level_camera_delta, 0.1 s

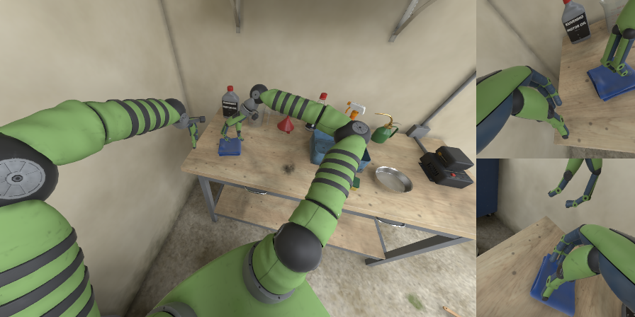R -12 539 624, 4 100 0, -100 4 -2, 51, tips 15 8 146, 23 74 144, 6 74 144. L -205 499 558, 0 100 0, 13 0 -99, 41, tips 15 -13 147, 23 -69 144, 6 -69 144. Camera 670, 0 74 67, 100 0 0

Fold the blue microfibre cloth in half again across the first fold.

R542474488499500500499t500500500i500500500m500500500 L500500500t500501500i500500500m500500500
